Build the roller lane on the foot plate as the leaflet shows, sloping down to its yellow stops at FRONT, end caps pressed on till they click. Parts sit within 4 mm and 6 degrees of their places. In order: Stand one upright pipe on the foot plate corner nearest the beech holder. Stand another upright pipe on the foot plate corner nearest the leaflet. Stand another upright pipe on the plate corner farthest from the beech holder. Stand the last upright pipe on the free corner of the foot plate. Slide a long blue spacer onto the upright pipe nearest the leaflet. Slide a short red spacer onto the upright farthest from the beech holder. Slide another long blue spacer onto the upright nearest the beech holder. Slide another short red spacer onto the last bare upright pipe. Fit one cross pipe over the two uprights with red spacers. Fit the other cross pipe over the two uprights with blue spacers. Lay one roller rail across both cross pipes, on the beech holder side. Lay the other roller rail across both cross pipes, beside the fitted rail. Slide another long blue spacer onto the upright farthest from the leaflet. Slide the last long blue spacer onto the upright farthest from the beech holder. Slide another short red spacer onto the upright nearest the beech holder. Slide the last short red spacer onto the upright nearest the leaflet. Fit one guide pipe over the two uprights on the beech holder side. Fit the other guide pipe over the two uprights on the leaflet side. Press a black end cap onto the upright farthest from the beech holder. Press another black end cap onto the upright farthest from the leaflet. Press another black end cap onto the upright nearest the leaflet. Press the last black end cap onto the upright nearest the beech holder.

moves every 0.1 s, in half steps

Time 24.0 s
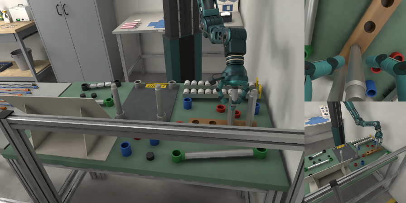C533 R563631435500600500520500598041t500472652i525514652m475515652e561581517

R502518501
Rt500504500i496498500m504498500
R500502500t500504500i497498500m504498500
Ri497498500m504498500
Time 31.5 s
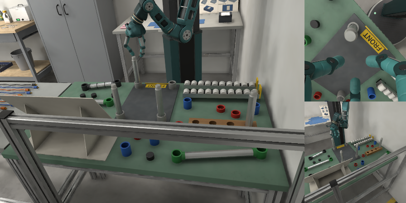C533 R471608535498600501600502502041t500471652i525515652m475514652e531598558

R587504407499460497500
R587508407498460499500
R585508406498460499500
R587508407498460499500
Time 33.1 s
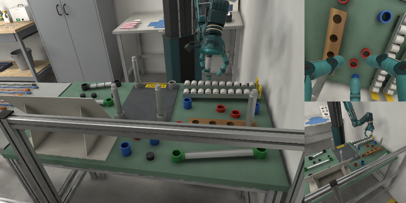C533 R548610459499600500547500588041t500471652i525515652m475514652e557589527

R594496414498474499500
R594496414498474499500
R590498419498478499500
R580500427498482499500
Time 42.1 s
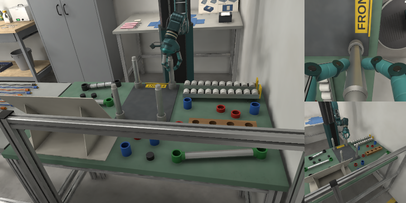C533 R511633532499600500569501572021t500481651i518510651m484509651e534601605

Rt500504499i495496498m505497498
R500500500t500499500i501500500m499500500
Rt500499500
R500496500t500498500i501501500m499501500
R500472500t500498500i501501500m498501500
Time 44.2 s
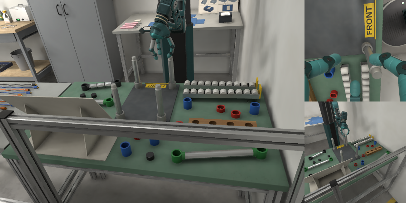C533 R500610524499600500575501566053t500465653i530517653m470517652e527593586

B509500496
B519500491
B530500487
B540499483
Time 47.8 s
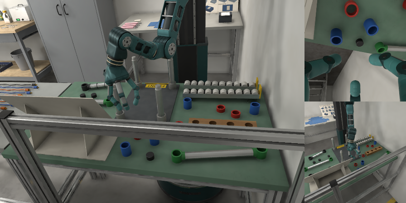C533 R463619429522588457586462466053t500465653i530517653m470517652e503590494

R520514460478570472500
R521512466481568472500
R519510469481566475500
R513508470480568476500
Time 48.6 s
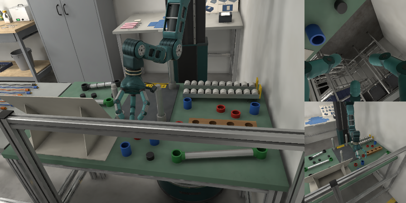C533 R468623416485567427505427432053t500465653i530517653m470517652e510594497

R501516498487574476500
R502520508489574473500
R503522514491574474500
R504524522495574475500
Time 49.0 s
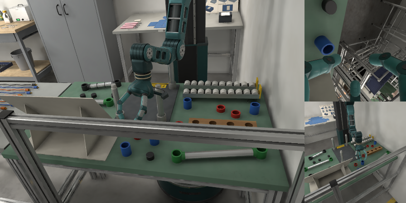C533 R468627418460567438458426447053t500465653i530517653m470517652e514596499

R505528528498574474500
R508530535501574474500
R510530538503574475500
R510530541504574476500
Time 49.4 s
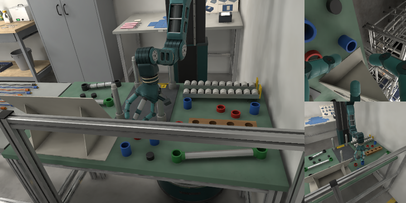C533 R469633426446577465425438480053t500465653i530517653m470517652e516596499

R509528540504572476500
R505522528499572477500
R498516513492574480500
R492514502488574482500
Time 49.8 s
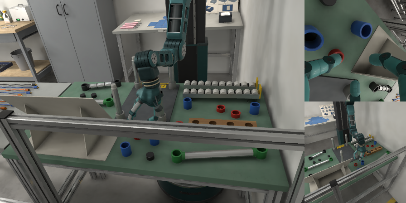C533 R469638432448585492417451525053t500465653i530517653m470517652e515596498

R489512495484574481500
R488510489482574480500
R487508484482572477500
R483508476480570476500
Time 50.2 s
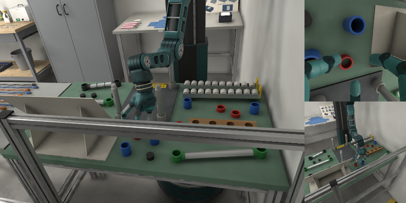C533 R467641429461592506437469571053t500465653i530517653m470518652e512594495

R477506470478570475500
R475504463479570474500
R470500460479568471500
R465498459479564471500
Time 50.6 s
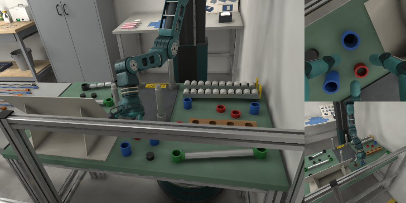C533 R463642422482598507471488595053t500465653i530517653m470517652e505589490

R463498462481558475500
R467498470486546481500
R475498480491532484500
R488498489496516492500
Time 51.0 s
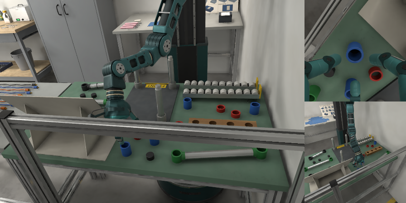C533 R456641415500600501506499600053t500465653i530517653m470517652e498583485

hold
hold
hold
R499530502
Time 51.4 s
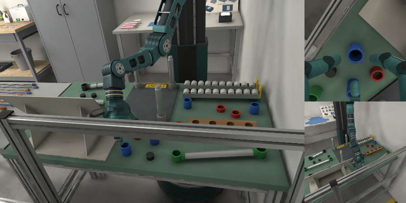C533 R456642415500600500507500600053t500465653i530517653m470517652e497583485

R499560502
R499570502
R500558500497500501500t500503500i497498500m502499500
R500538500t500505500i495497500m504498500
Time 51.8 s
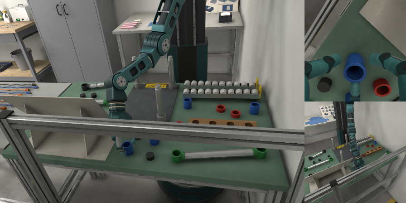C533 R456655415500600500507500600051t500466653i529517653m470517652e496582484

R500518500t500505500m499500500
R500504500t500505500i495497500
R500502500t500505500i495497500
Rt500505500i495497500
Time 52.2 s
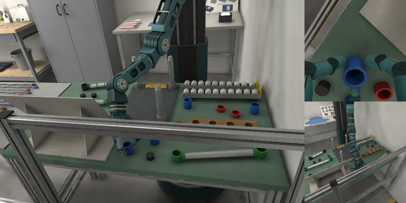C533 R456656415500600499507501600043t500473653i523513653m469518652e496582484

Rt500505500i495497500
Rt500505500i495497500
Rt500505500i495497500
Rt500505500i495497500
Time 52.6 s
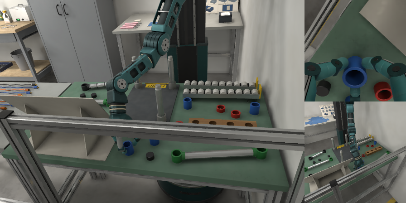C533 R456656415500600499507501600036t500478653i518510653m468518652e496582484

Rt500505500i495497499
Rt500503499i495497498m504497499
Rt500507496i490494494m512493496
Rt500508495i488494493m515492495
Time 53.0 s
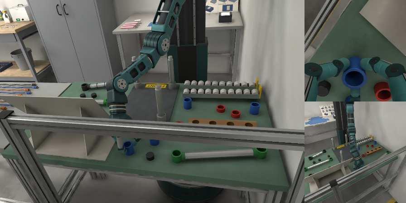C533 R456656415500600499507501600032t500481652i515509652m469518652e496582484

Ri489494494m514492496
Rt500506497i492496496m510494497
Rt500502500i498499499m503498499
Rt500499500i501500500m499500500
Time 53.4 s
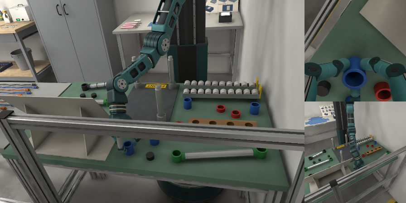C533 R456656415500600499507501600033t500480652i516509652m468518652e496582484

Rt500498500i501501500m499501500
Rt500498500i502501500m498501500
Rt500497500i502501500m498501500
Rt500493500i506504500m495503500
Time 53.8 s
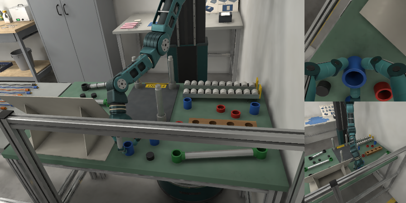C533 R456656415500600499507501600038t500477652i518510652m466520652e496582484

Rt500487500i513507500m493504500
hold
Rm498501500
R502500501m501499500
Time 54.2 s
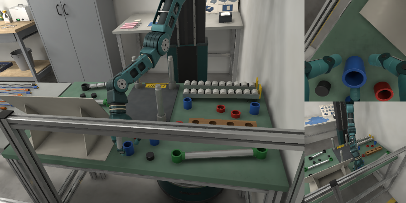C533 R456656415500600499507501600059t500466652i529517652m460523652e496582484

R510498502m503498500
R518496505503500499500m504498500
R514498505m504498500
Rm504497500
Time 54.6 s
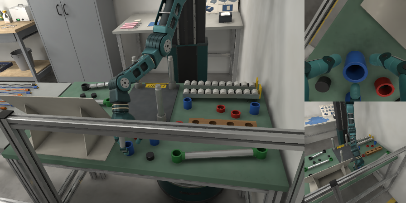C533 R459656416500600500507500600057t500465652i530517652m464521652e498583485

R500500500m504497500
Rt500504500i496498500
Rm504498500
Ri496498500m504498500
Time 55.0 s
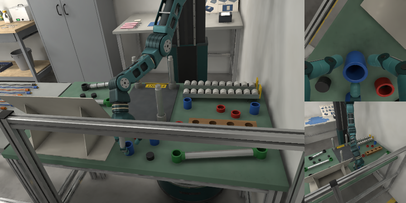C533 R458656416500600500507499600049t500469652i527516652m469518652e498583485

Rt500504500i496498500m504498500
Rt500504500i496498500m504498500
Ri496498500m504498500
Rt500504500i496498500m504498500
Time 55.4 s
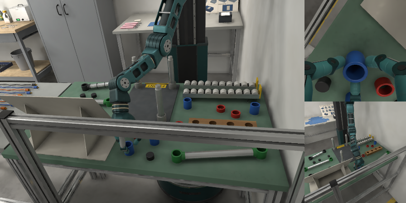C533 R458656416500600501507499600040t500473652i523513652m473516652e498583485

Rt500504500i496498500m504498500
Ri496498500m504498500
Rt500499500i499500500m504498500
Rt500502499i496498498m504498499
Rt500508497i489494495m510494496
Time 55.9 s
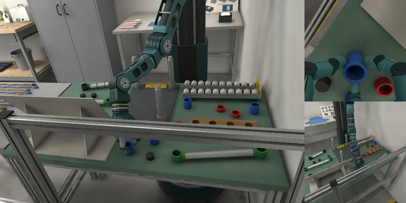C533 R458656416500600500507500600036t500474652i522512652m476514653e498583485

Rt500512496i485491493m513492494
Rt500509497i489493495m510494495
hold
hold
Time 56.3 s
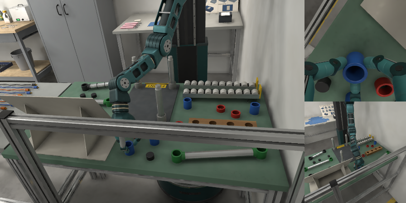C533 R458656416500600501507499600034t500476652i521512652m476514652e498583485

R500478500499502502500
R503456499
R520448499
R540450501500498500500t500509497i489493495m511493496
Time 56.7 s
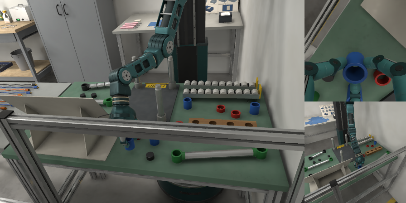C533 R461647416499600500507500600034t500476652i521512652m476514652e500586487

R563448514t500509496i488492494m512493495
R571442535501498498500t500511495i486491493m513492494
R550430561t500512495i485490492m515491493
R521420582501502498500
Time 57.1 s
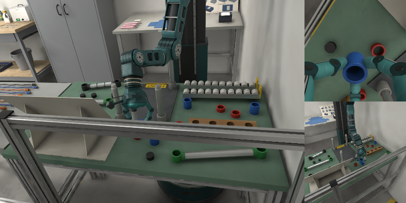C533 R472636423499600499506501600033t500476652i521512652m476514652e509593495

R491418594501506498500
R472420597501508498500
R458424595501512498500
R448430596503516499500
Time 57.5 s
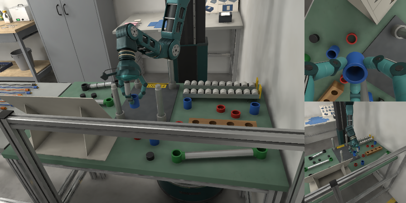C533 R468619443499600498512502599033t500476652i520512652m476514652e508596503

R440436594503518499500
R431444593503522499500
R425458587503524499500
R425470580501522498500
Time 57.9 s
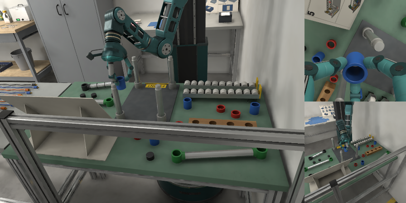C533 R452607464499600499529501596033t500476652i520512652m476514652e500594507

R439484560501518498500
R457496541503514499500
R479502520
R493500507
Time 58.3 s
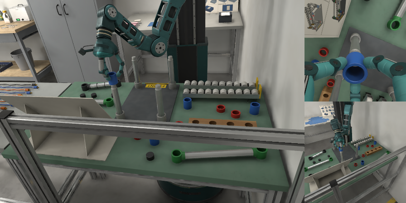C533 R445606472500600500537500593033t500476652i520512652m476514652e494593510

hold
hold
R497510498i485490493m514491494
R494522498i485490493m514491494
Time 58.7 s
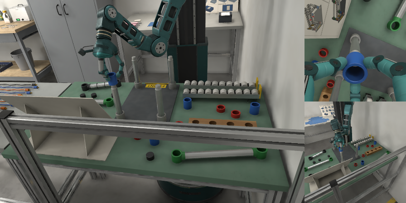C533 R444606471500600500536500593033t500476652i520512652m476514652e494593510

R497528498i485490493m514491494
R498528499i485490493m514491494
R500532500i485490493m514491494
R502538501i485490492m514491493
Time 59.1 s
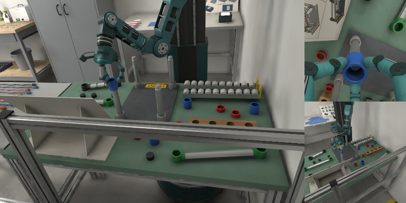C533 R444613471500600500536500593033t500476652i520512652m476514652e497594511

R502548501i485490492m514491493
R500554500i485490492m514491493
R500558500i485490492m514491494
R500558500i485490492m514491494
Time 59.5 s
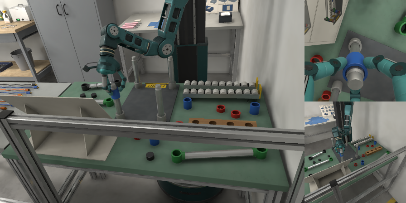C533 R444624471500600500536500593033t500476652i520512652m477514651e502597514

R500558500i486490492m514491494
R500556500499500502500i486490493m514491494
R502552501i486490493m514491494
R500544500i486490493m514491494
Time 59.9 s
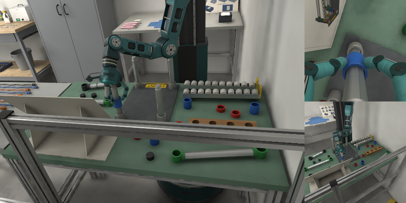C533 R444637471500600500537500593033t500476652i520512652m476514652e506598516

R500526500i486490493m514491494
R501510498i486490493m514491494
Ri486490493m514491494
Ri486490493m514491494
Rt500509497i489492495m511493496
R500498500t500503499i496497499m504498499
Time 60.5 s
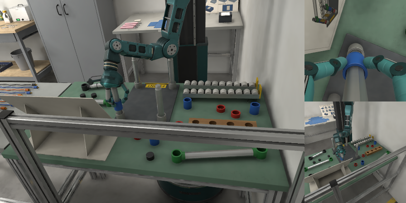C533 R444639471499600500536500593033t500476652i520512652m476514652e507599517

R500496500t500499500i501500500m499500500
Rt500499500
R500492500t500498500i501501500m499501500
R500470500t500498500i502501500m498501500
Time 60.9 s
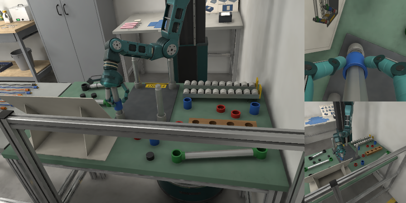C533 R444638471499600500536500593037t500474652i522513652m475515652e507599517

R500442500t500494500i506503500m495503500
R500414500i506504500
R500396500m497502500
R500394500t500498500m500500501
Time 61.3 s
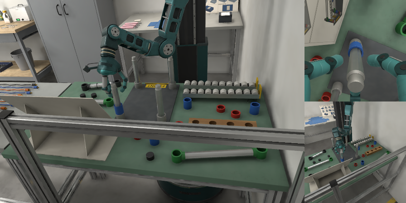C533 R444625471499600500537501593048t500468652i527516652m471517652e502597514

R503406492501496498500t500497500i503502500m499500500
R513432470501482498500
R530462446501466498500
R559496429501448498500
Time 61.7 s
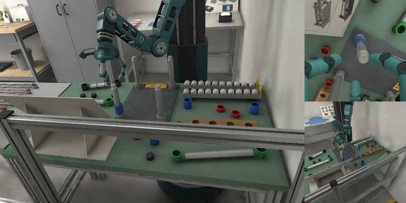C533 R447607465499600500524500597053t500465652i530518653m470517652e495592508

R581522425501438498500
R588550432500438500500
R580572441498444499500
R553594444498454499500
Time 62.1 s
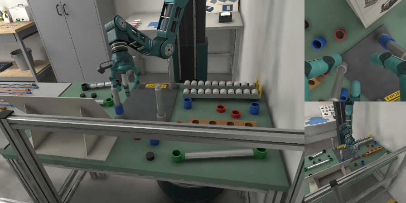C533 R464616451499600500481499598053t500465652i531518653m470518652e503594504

R524608444498462499500
R502610448498470499500
R492602455498478499500
R492582470500488500500
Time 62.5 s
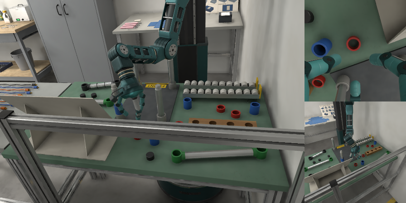C533 R467638440500600501458500591053t500465652i531518653m470518652e505594502

R496560485499494502500
R496530495
hold
hold
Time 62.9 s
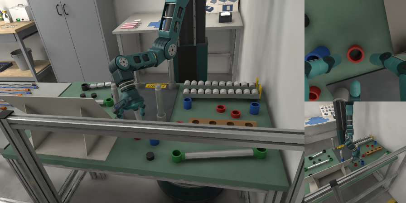C533 R466646438500600500456500590053t500465652i531518653m470518652e504594501

R499500502
R499506502
R498532499
R498558499
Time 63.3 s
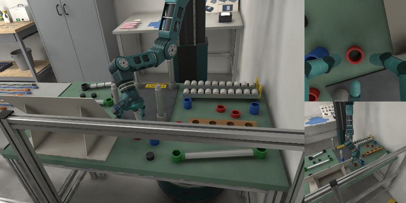C533 R466647438500600500456500590053t500465652i531518653m470518652e504594501

R498566499498500499500
R498558499t500502500i497499500m502499500
R500538500t500504500i496497500m504498500
R500518500t500504500
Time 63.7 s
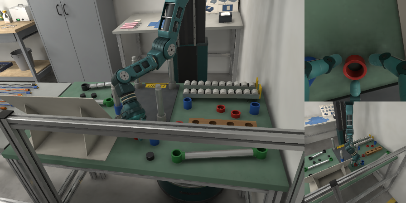C533 R466661438501600500456500590050t500467652i529517653m471517652e503594501

R500506500t500504500i496497500m504498500
Rt500504500i496497500m504498500
Rt500504500i496497500m504498500
Rt500504500i496497500m504498500
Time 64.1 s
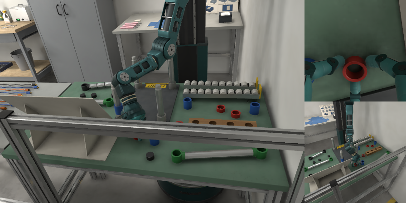C533 R466662438500600499456501590039t500472652i524514653m475514652e503593501

Rt500504500i496497500m504498500
Rt500501500i498499499m501499500
Rt500505498i493496497m507496497
Rt500510496i487492494m513492494
Rt500513495i483490492m517490492
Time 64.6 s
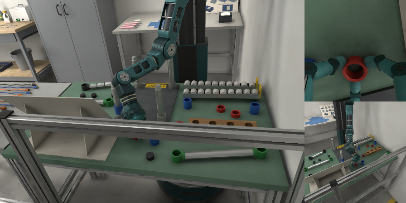C533 R466662438500600499456501590035t500474652i522513652m477513652e503594501

Ri484491492m516491493
hold
hold
R502478501
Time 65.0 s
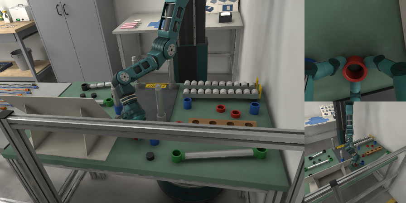C533 R466662438500600499456501590034t500474652i521512652m478513652e503594501

R502456504502502501500
R508446523502506501500
R517448546501514498500
R525452576501526498500
